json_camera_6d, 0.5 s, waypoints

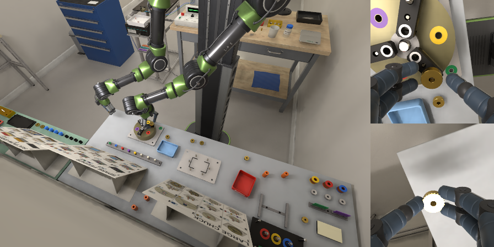R -506 -84 1183, 4 58 81, 82 45 -36, 17, tips 0 -18 145, 12 16 146, -12 16 146. L -208 -3 1077, 4 58 81, 67 -62 41, 33, tips 0 25 145, 12 -25 147, -12 -24 146. Base. Camera 1808, -4 -58 -81
{"right": {"position": [-0.506, -0.084, 1.183], "rotation": [0.572, -0.682, 0.455, 0.819, 0.447, -0.360], "gripper": 0.017, "thumb": [0.000, -0.018, 0.145], "index": [0.012, 0.016, 0.146], "middle": [-0.012, 0.016, 0.146]}, "left": {"position": [-0.208, -0.003, 1.077], "rotation": [-0.741, -0.528, 0.414, 0.670, -0.621, 0.407], "gripper": 0.033, "thumb": [0.000, 0.025, 0.145], "index": [0.012, -0.025, 0.147], "middle": [-0.012, -0.024, 0.146]}, "base": [0.000, 0.000, 0.000]}

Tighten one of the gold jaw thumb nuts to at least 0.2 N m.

{"right": {"position": [-0.506, -0.084, 1.183], "rotation": [0.572, -0.682, 0.455, 0.819, 0.447, -0.360], "gripper": 0.002, "thumb": [0.000, -0.009, 0.142], "index": [0.012, 0.009, 0.144], "middle": [-0.012, 0.007, 0.143]}, "left": {"position": [-0.208, -0.004, 1.078], "rotation": [-0.989, 0.141, -0.047, -0.142, -0.806, 0.575], "gripper": 0.033, "thumb": [0.000, 0.024, 0.145], "index": [0.012, -0.025, 0.147], "middle": [-0.012, -0.024, 0.146]}, "base": [0.000, 0.000, 0.000]}
